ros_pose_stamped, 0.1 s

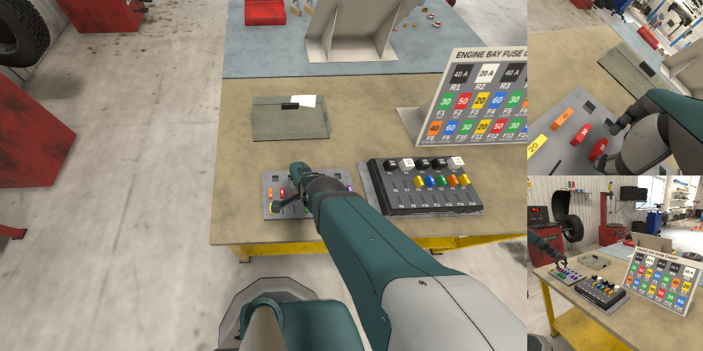R 40 486 60, 0 0 -100, -1 100 0, 20, tips 15 22 125, 15 71 125, 6 44 74. Base. Head 88 62. Camera -58 238 612, 2 47 -88, 100 -4 0
pose: {position: {x: 0.0403, y: 0.4865, z: 0.0605}, orientation: {x: 0.003, y: -1.000, z: 0.001, w: 0.001}}
gripper: {position: 0.0202}
thumb: {thumb_x: 0.0146, thumb_y: 0.0221, thumb_z: 0.1249}
index: {index_x: 0.0149, index_y: 0.0710, index_z: 0.1255}
middle: {middle_x: 0.0062, middle_y: 0.0436, middle_z: 0.0742}
base: {forward: 0.0000, left: 0.0000, turn_left: 0.000}
head: {pan: 1.536, tilt: 1.082}

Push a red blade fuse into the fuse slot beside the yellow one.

pose: {position: {x: 0.0403, y: 0.4857, z: 0.0433}, orientation: {x: 0.003, y: -1.000, z: 0.000, w: 0.001}}
gripper: {position: 0.0197}
thumb: {thumb_x: 0.0147, thumb_y: 0.0221, thumb_z: 0.1249}
index: {index_x: 0.0148, index_y: 0.0706, index_z: 0.1254}
middle: {middle_x: 0.0061, middle_y: 0.0438, middle_z: 0.0745}
base: {forward: -0.0002, left: 0.0000, turn_left: 0.000}
